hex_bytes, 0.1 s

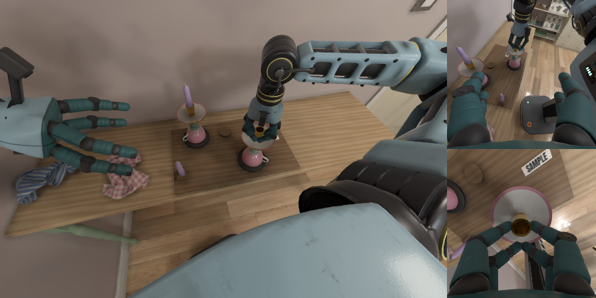R 106 383 313, 0 100 0, 95 0 -31, 24, tips 19 -20 130, 19 19 131, -19 7 127, -19 -7 127. L -175 220 180, 77 56 30, 44 -13 -89, 112, tips 19 66 131, 19 -66 131, -19 -66 131, -19 66 131. Camera 568, 0 83 56, 100 0 0

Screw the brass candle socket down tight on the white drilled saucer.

8057C98018007FFA97EBB800800800800800800800800800800800800800800800800800800000800800800800800800800800800800800800
